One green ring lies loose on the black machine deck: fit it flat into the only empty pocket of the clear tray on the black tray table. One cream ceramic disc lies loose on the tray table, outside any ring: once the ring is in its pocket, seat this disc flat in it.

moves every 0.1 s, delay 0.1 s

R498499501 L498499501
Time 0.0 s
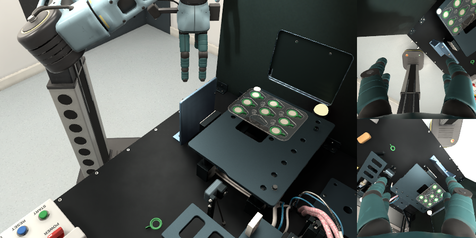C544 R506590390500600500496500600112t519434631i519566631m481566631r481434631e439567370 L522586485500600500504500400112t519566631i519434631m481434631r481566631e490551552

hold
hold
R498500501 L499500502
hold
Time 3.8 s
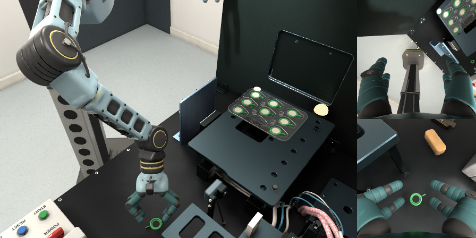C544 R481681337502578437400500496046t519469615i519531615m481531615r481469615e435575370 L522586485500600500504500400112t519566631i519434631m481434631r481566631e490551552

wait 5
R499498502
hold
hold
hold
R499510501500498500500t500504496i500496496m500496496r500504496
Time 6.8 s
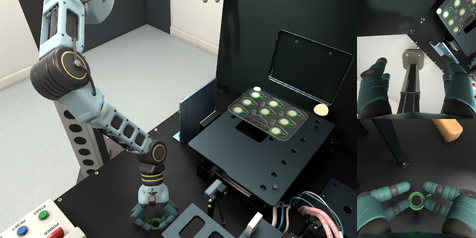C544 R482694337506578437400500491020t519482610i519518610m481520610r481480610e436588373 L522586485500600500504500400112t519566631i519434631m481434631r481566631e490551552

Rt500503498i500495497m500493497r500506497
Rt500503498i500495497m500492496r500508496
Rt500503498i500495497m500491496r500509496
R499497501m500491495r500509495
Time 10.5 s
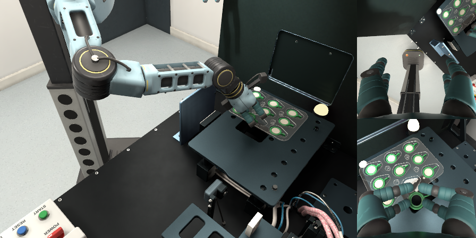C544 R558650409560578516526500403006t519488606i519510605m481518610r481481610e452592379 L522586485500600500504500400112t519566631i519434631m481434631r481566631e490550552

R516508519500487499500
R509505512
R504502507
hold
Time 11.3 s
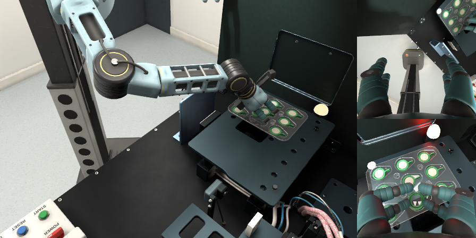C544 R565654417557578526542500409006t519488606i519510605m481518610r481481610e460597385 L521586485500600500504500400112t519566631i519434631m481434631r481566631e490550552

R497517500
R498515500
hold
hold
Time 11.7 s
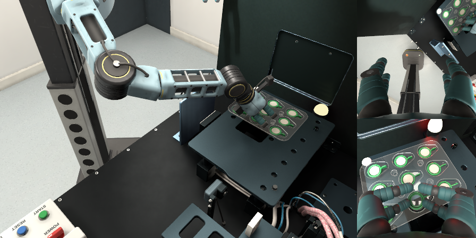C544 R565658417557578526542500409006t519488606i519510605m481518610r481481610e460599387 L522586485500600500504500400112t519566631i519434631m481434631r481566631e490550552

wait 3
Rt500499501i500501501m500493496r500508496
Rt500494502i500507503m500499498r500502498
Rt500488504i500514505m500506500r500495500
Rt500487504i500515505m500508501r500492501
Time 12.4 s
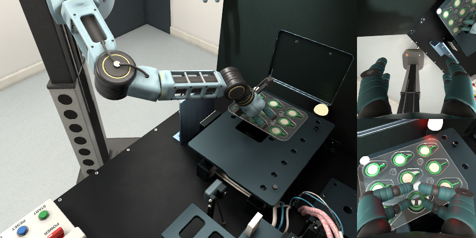C544 R565660416557578526542500409009t519486607i519512606m481518610r481481610e460599387 L522586485500600500504500400112t519566631i519434631m481434631r481566631e490550552

Rm500508502
Rm500505501
Rr500496501
Rr500496502
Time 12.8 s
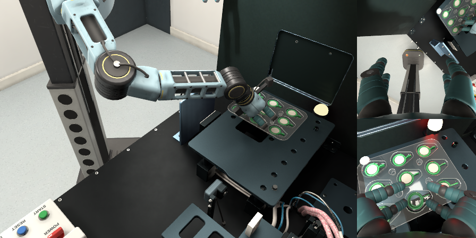C544 R565659416557578526542500409036t519474611i519526611m481526611r481475610e460599387 L521586485500600500504500400112t519566631i519434631m481434631r481566631e490550552

R499498501
R499494501m500502501r500496502
R500487507500498500500
R502478517500495500500m500501501r500498501
R504475530500491500500r500500499
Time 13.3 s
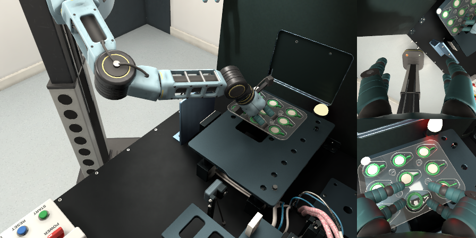C544 R565658417557578526542500409037t519474611i519526611m481527611r481473612e460599387 L522586485500600500504500400112t519566631i519434631m481434631r481566631e490550552

R506476542500485500500r500501499
R507483548500480500500m500499499
R508488549500477500500
R507493549500476500500
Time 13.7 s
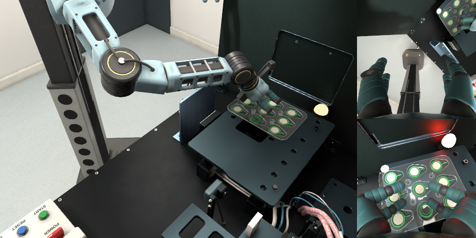C544 R566652426554578532552500414037t519474611i519526611m481527612r481473611e464598389 L521586485500600500504500400112t519566631i519434631m481434631r481566631e490550552

R506497548500475500500
R506500547500476500500
R506502546500478499500
R505505544500481499500
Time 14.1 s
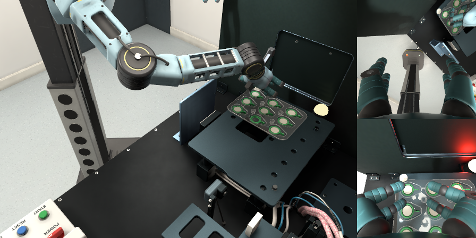C544 R569650443541578547575500434037t519473611i519526611m481526611r481473611e472599397 L522586485500600500504500400112t519566631i519434631m481434631r481566631e490550552

R505507541500485500500
R504509535500489500500
R503509528500493500500
R502507519
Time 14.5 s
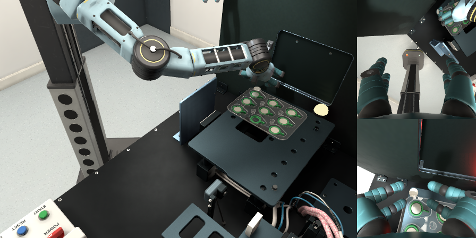C544 R571652457532578554586500449037t519473611i519526611m481526611r481473611e479600408 L522586485500600500504500400112t519566631i519434631m481434631r481566631e490550552

hold
hold
hold
hold
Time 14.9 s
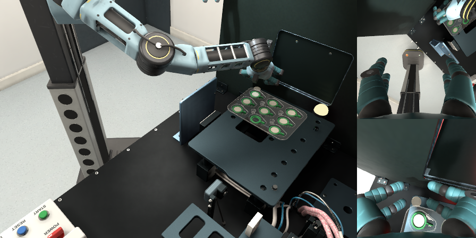C544 R572654461530578555588500452037t519473611i519526611m481526611r481473611e481600412 L522586485500600500504500400112t519566631i519434631m481434631r481566631e490550552

hold
R499507501t500501499i500499499m500498499r500502499
R499513501t500503499i500495498m500495498r500505498
R498518501t500501499i500499499m500499499r500502499
R498518501t500502498i500496498m500496498r500504498
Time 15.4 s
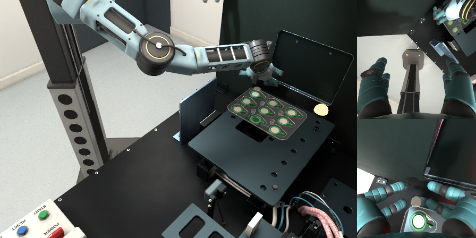C544 R572656461530578555588500452035t519474610i519525610m481525610r481475610e481601413 L521586485500600500504500400112t519566631i519434631m481434631r481566631e490550552

R498515501t500500499i500501500m500502500r500499500
R498511501499501500500i500501500
R498506501
hold
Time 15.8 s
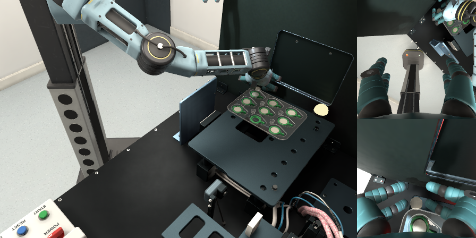C544 R572661461530577556588500452031t519476609i519523609m481523609r481477609e482602415 L522586485500600500504500400112t519566631i519434631m481434631r481566631e490550552

Rr500499500
hold
hold
R499500500t500510500i500489499m500489500r500511499
Rt500502499i500498499m500497499r500503499
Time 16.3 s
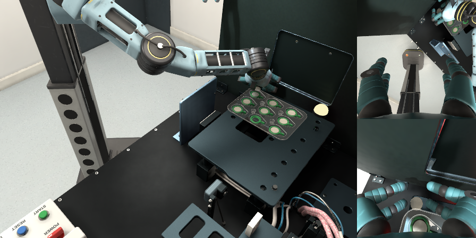C544 R572662461531578555587500451033t519476609i519525610m481525609r481475610e482602415 L521586485500600500504500400112t519566631i519434631m481434631r481566631e490550552

Rt500504498i500495497m500494498r500505497
R498500501t500504498i500495497m500494498r500505497
hold
hold
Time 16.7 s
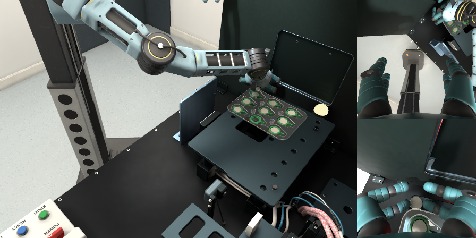C544 R572663461531578555587500451021t519481608i519519608m481518607r481481607e482602415 L522586485500600500504500400112t519566631i519434631m481434631r481566631e490550552

Rt500502500i500497500m500497500r500503500
Rt500502500i500497500m500497500r500503500
Rm500497499
Rt500502500i500498500m500496499r500504499
hold
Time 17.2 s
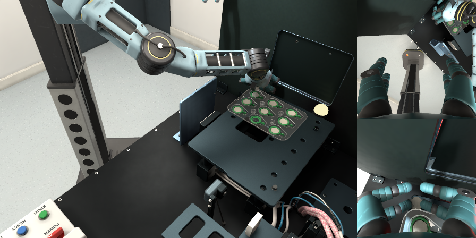C544 R572663461531578555587500451010t519487607i519513607m481514608r481484608e482602415 L521586485500600500504500400112t519566631i519434631m481434631r481566631e490550552

hold
R499499502
R499498503
R500497504t500499502i500502502m500500501r500502501
R501496505
R501495505i500502502m500499501r500502501
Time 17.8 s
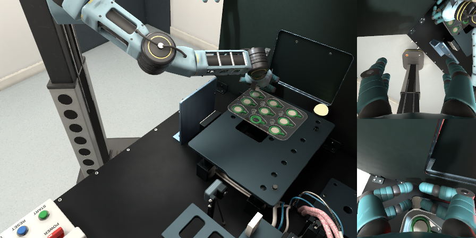C544 R572662462531578555587500451009t519487608i519512607m481514608r481484608e482602416 L522586485500600500504500400112t519566631i519434631m481434631r481566631e490550552

R501494505
R500489503r500502500
R499483501
R498481500
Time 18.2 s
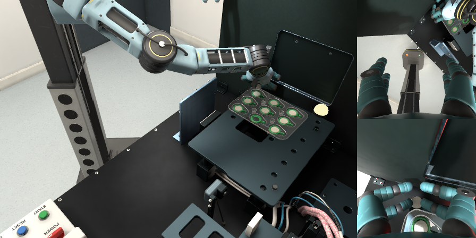C544 R573660463531578555587500451011t519486609i519514609m481515610r481485610e483601416 L522586485500600500504500400112t519566631i519434631m481434631r481566631e490550552

R497486500m500498499r500502499
hold
Rr500503499
Rm500497498
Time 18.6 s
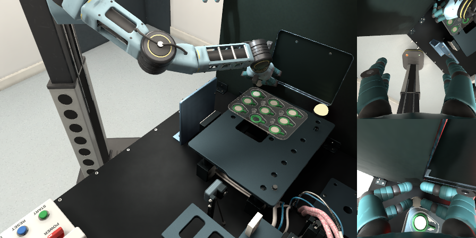C544 R573656463531578555587500451011t519486609i519514609m481515610r481485610e482600414 L521586485500600500504500400112t519566631i519434631m481434631r481566631e490550552

Rr500503498
hold
hold
Rm500497497r500503497
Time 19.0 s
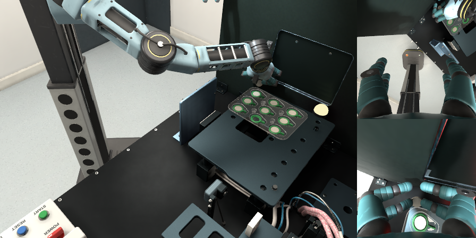C544 R573656463531578555587500451011t519486609i519514609m481515610r481486610e482600414 L522586485500600500504500400112t519566631i519434631m481434631r481566631e490550552

hold
Rm500496497
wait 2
R495493488500501499500
R491488473500504499500r500504497
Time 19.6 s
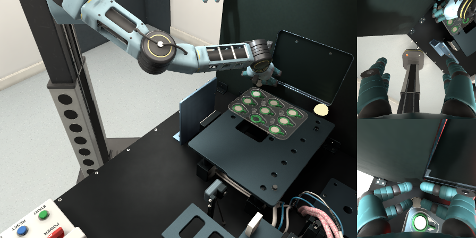C544 R573656463531578555587500451011t519486609i519514609m481515609r481485609e482600414 L522586485500600500504500400112t519566631i519434631m481434631r481566631e490550552

R484485457500509500500
R477486448500514500500m500495497
R471488446500519501500
R466491447500522501500
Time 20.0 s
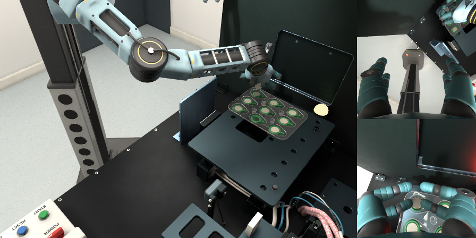C544 R569653451536578552583499444011t519486609i519514609m481515609r481485609e476600403 L522586485500600500504500400112t519566631i519434631m481434631r481566631e490550552

R464494451500524501500
R463497454500525501500
R463499457500525501500r500505497
R462501458500525501500m500494497
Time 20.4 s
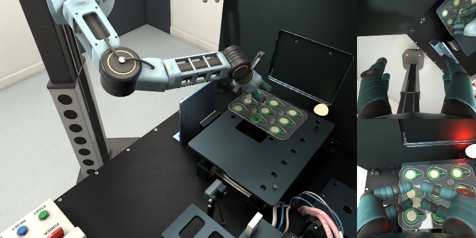C544 R559650434547578540566499425011t519486609i519514609m481515609r481485609e461596386 L521586485500600500504500400112t519566631i519434631m481434631r481566631e490550552

R461504459500524500500
R461507461500523500500
R462511466500520501500
R466514472500517501500
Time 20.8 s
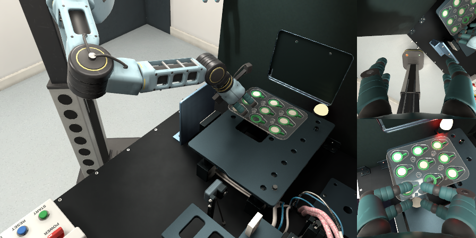C544 R549651421556578528545499411011t519486609i519514609m481515610r481485609e448588376 L522586485500600500504500400112t519566631i519434631m481434631r481566631e490550552

R472517480500512501500m500494496
R479517488
R489515495500503500500r500506497
R497512499
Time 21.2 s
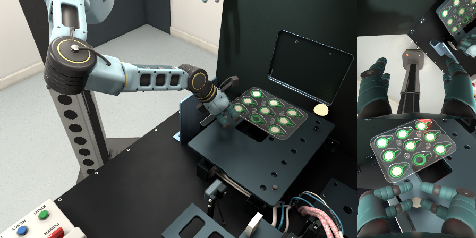C544 R538657411559579517528500404011t519486609i519514609m481515610r481485609e442583373 L521586485500600500504500400112t519566631i519434631m481434631r481566631e490550552

R502510501500501500500
R504508502m500493496r500506496
R504506503
R504504502
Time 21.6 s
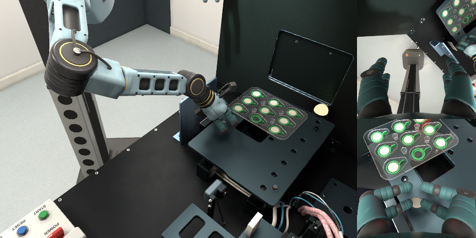C544 R538661411559579516527500404011t519486609i519514609m481515610r481485610e442585373 L522586485500600500504500400112t519566631i519434631m481434631r481566631e490550552

R503503502m500493495
Rr500507496
hold
hold
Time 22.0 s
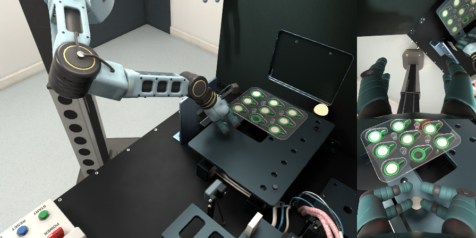C544 R539662411559579516526500404011t519486609i519514609m481515609r481485610e443587374 L521586485500600500504500400112t519566631i519434631m481434631r481566631e490550552

Rr500507495
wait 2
R504490502r500508495
R512481504500501500500
R527475507500504500500m500492495
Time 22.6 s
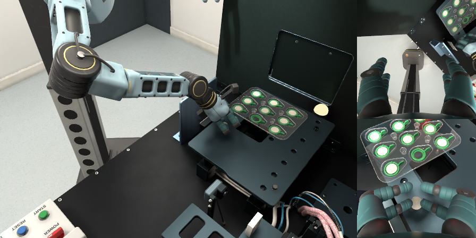C544 R540662411559579516526500404011t519486609i519514609m481515609r481485610e443587374 L521586485500600500504500400112t519566631i519434631m481434631r481566631e490550552

R540476509500506500500
R548483511500508500500
R549492511500509500500
R543500511500508500500r500509494
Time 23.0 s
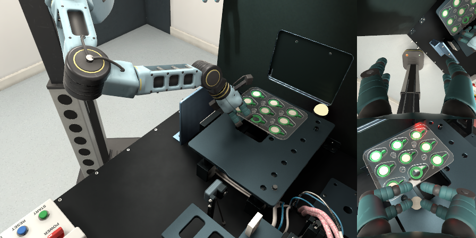C544 R551655413560579513521500402011t519486609i519514609m481515609r481485610e449591378 L521586485500600500504500400112t519566631i519434631m481434631r481566631e490550552

R536506509499506499500
R525508507499504499500m500492494
R516509505
R508506503
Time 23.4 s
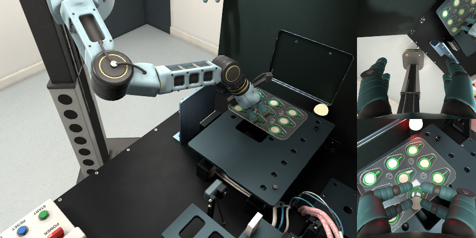C544 R563656416560579509515500401011t519486609i519514609m481515609r481485610e459599386 L522586485500600500504500400112t519566631i519434631m481434631r481566631e490550552

hold
hold
hold
Rm500491494r500510493
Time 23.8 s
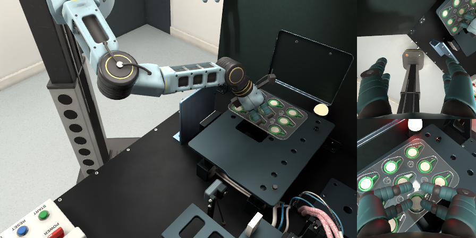C544 R566658417561579508513500401011t519486609i519514609m481515609r481485610e461600388 L521586485500600500504500400112t519566631i519434631m481434631r481566631e490550552

R499499501
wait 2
R499501501
R500503501
R500505501
R500505501r500511493
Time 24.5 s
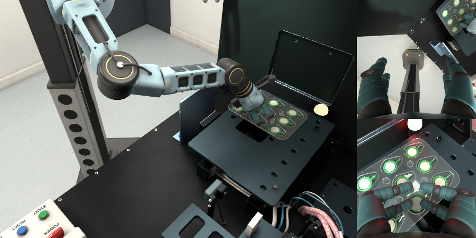C544 R566658417561579508513500401011t519486609i519514609m481515609r481485610e461600388 L522586485500600500504500400112t519566631i519434631m481434631r481566631e490550552

hold
R498502501r500511492
R498501501m500490493
hold
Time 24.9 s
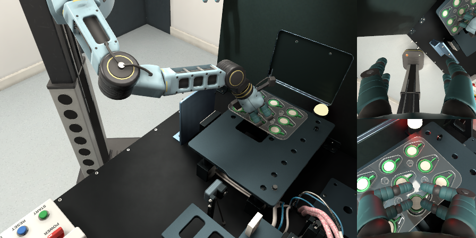C544 R567660417561579508513500401011t519486609i519514609m481515609r481485609e461601389 L522586485500600500504500400112t519566631i519434631m481434631r481566631e490550552

hold
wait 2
Rt500491500i500509500m500499494r500502493
Rm500501494r500500493
Rt500492500m500502495r500499494
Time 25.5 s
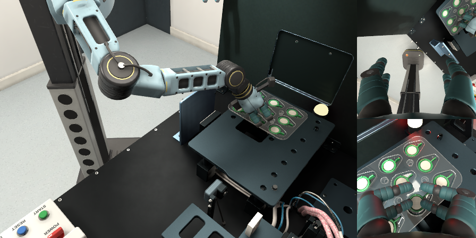C544 R566660417561579508513500401014t519485609i519515609m481515609r481485609e461601389 L522586485500600500504500400112t519566631i519434631m481434631r481566631e490550552

Rm500503497r500497497
Rm500504500r500496501
Rm500506504r500494505
R499497501m500505505r500494505
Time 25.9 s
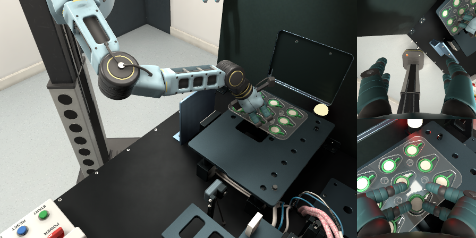C544 R566660417561579508513500401029t519477609i519523609m481517604r481484603e461601389 L522586485500600500504500400112t519566631i519434631m481434631r481566631e490550552

R499493501
R498484501r500497502
R498474501
R497464501
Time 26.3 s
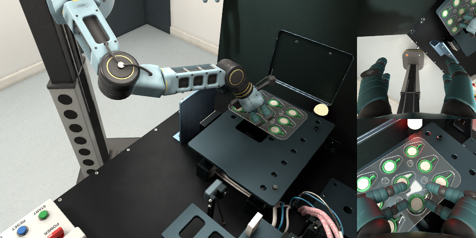C544 R566659416561579508513500401030t519477609i519523609m481523609r481478608e461600389 L522586485500600500504500400112t519566631i519434631m481434631r481566631e490550552

R495457500
R494455500
R493458500
R493464500
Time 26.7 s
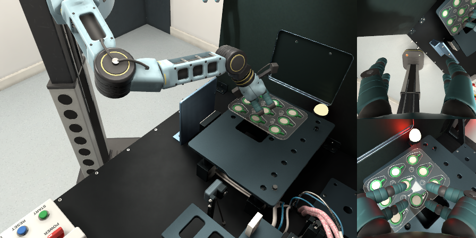C544 R565647416561579508513500401030t519477609i519523609m481523609r481477609e460596385 L522586485500600500504500400112t519566631i519434631m481434631r481566631e490550552

R494471500
R495479500
hold
hold
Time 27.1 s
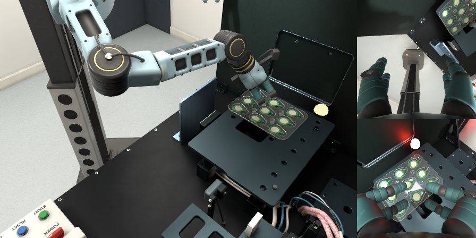C544 R564637416561579508513499401030t519477609i519523609m481523609r481477609e459592383 L522586485500600500504500400112t519566631i519434631m481434631r481566631e490550552

hold
hold
hold
R499508501t500505500i500490500m500495500r500510500
R500518501
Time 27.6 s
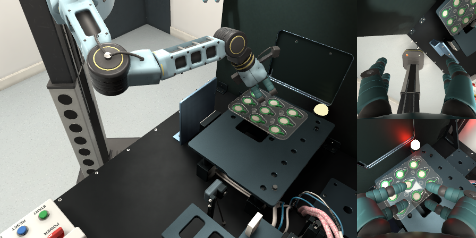C544 R563635416561579508513500401030t519477609i519523609m481523609r481477609e459592382 L522586485500600500504500400112t519566631i519434631m481434631r481566631e490550552

R501531502t500505500i500495500m500495500r500505500
R502539502t500505500i500496500m500495500r500504500
R502543502t500505500m500495500
R502541501t500501500i500499500m500499500r500501500
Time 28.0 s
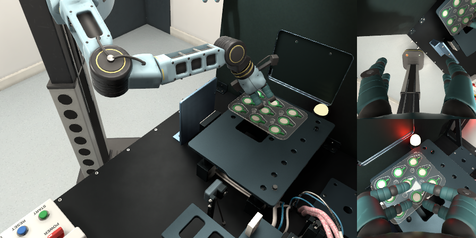C544 R564643416561579508513500401016t519483609i519515609m481517609r481485609e459595384 L521586485500600500504500400112t519566631i519434631m481434631r481566631e490550552

R501536501t500502498i500496498m500497498r500504498
R500530501t500501499i500499499m500499499r500501499
R499522501t500503498i500496498m500496498r500504498
R499516501t500503499i500497498m500496498r500504498
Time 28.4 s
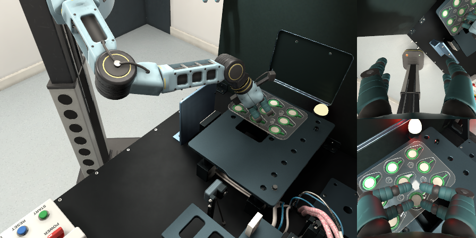C544 R565655416561579508513500401011t519485608i519512608m481515608r481487608e460599387 L522586485500600500504500400112t519566631i519434631m481434631r481566631e490550552

R498509501i500497498
Rt500499502i500503502m500501502r500498502
Rt500499502
hold
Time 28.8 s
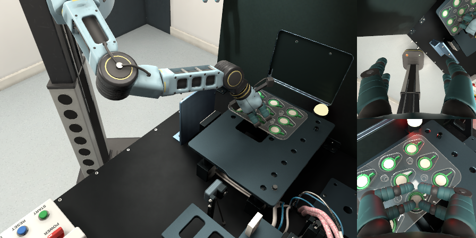C544 R565660416561579508513500401005t519488607i519509606m481511606r481491606e460601388 L522586485500600500504500400112t519566631i519434631m481434631r481566631e490550552

Rr500498501
Rm500503503r500498501
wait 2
R500501501m500503503
R501501501m500504503
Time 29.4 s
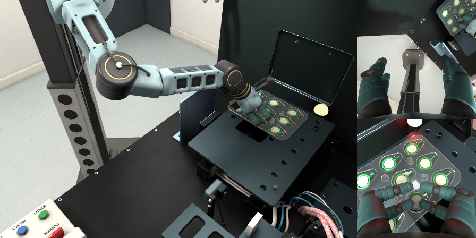C544 R565660416561579508513500401010t519487609i519513609m481512608r481487609e460601388 L521586485500600500504500400112t519566631i519434631m481434631r481566631e490550552

R501502501
R501502501m500504504
hold
R500501501
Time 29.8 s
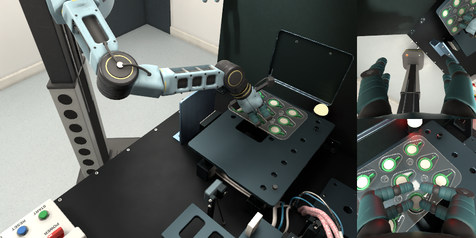C544 R566660416561579508513500401010t519487609i519513609m481512608r481487609e461601389 L521586485500600500504500400112t519566631i519434631m481434631r481566631e490550552

R499497501
R499494501
R499493501m500504503
Rm500502501
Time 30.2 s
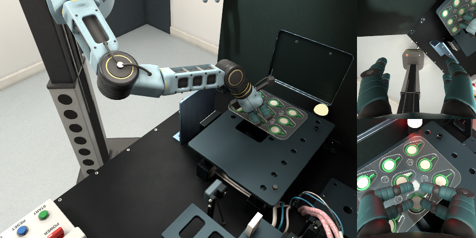C544 R566660416561579508513499401010t519487609i519513609m481514611r481487609e461601389 L522586485500600500504500400112t519566631i519434631m481434631r481566631e490550552

Rm500499498
Rm500497498
Rm500497498
hold
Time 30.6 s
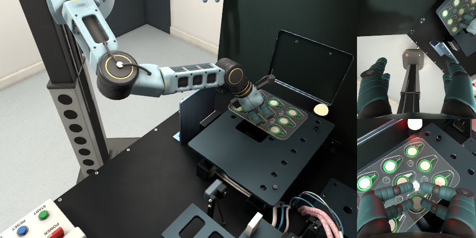C544 R566659417561579508513500401010t519487609i519513609m481514610r481487609e461600388 L521586485500600500504500400112t519566631i519434631m481434631r481566631e490550552

R499492500t500490500i500510500m500509499r500490500
R498480500
R497466500
R496457501
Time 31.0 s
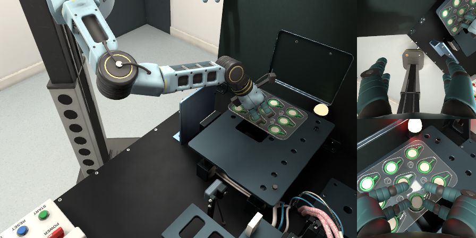C544 R566655416561579508513500401026t519479609i519521609m481520609r481479610e461599388 L522586485500600500504500400112t519566631i519434631m481434631r481566631e490550552

R495455501
R494458501
R494464500
R495470501e499494496
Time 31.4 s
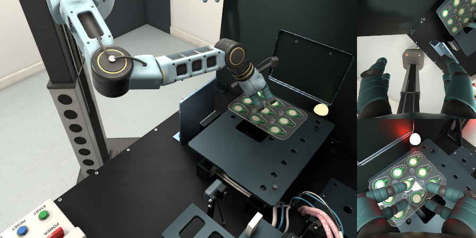C544 R564642416561579508513499401030t519477609i519523609m481523609r481477609e460595384 L521586485500600500504500400112t519566631i519434631m481434631r481566631e490550552

R496479500
R497488501
R498494501
hold
